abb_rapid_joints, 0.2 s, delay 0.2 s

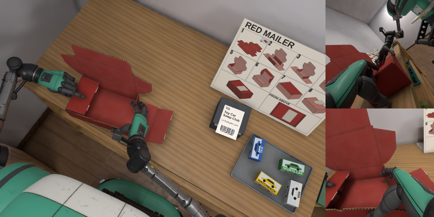R joints 36 18 -71 114 -8 -60 109, 408 168 56, 13 75 -65, 99 -15 1, 96, tips 15 -15 120, 24 108 122, -1 124 116, -13 118 114, -28 107 100. L joints 10 49 11 73 121 -100 -98, 403 376 56, 13 -60 -79, -7 79 -61, 62, tips 15 6 125, 15 -100 125, 6 -43 77, -10 -40 66, -21 -39 59. Torso joints 225. Base. Camera 200 -77 960, 31 13 -94, 43 -90 2
T_ROB_R: MoveAbsJ [35.9,17.7,-70.5,113.8,-7.9,-60.2,109.3], vmax, fine, tool0;
T_ROB_R: g_MoveTo 96.0;
T_ROB_R: Set_thumb [15.3,-14.9,120.3];
T_ROB_R: Set_index [23.8,107.7,121.8];
T_ROB_R: Set_middle [-0.9,124.2,116.2];
T_ROB_R: Set_ring [-13.1,118.4,113.8];
T_ROB_R: Set_little [-28.0,107.0,100.3];
T_ROB_L: MoveAbsJ [9.9,48.9,11.3,73.1,121.4,-100.5,-98.1], vmax, fine, tool0;
T_ROB_L: g_MoveTo 62.1;
T_ROB_L: Set_thumb [14.6,5.7,124.7];
T_ROB_L: Set_index [15.3,-99.9,125.1];
T_ROB_L: Set_middle [6.2,-42.9,77.4];
T_ROB_L: Set_ring [-10.3,-40.4,66.0];
T_ROB_L: Set_little [-21.1,-38.8,59.2];
Set_torso [225.4];
Set_base [0.0,0.0,0.0];

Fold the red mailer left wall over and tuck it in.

T_ROB_R: MoveAbsJ [36.0,17.7,-70.5,113.5,-7.1,-59.5,109.2], vmax, fine, tool0;
T_ROB_R: Set_thumb [15.2,-14.3,120.3];
T_ROB_R: Set_index [20.9,108.9,121.1];
T_ROB_R: Set_middle [4.2,113.2,120.6];
T_ROB_R: Set_ring [-12.1,119.5,113.8];
T_ROB_R: Set_little [-28.0,106.0,101.4];
T_ROB_L: MoveAbsJ [10.6,48.7,10.5,72.9,120.9,-100.3,-97.9], vmax, fine, tool0;
T_ROB_L: g_MoveTo 61.6;
T_ROB_L: Set_thumb [14.7,4.8,124.7];
T_ROB_L: Set_index [15.4,-99.3,125.3];
T_ROB_L: Set_middle [6.3,-43.3,81.1];
T_ROB_L: Set_ring [-10.4,-40.6,66.1];
T_ROB_L: Set_little [-21.2,-39.3,58.7];
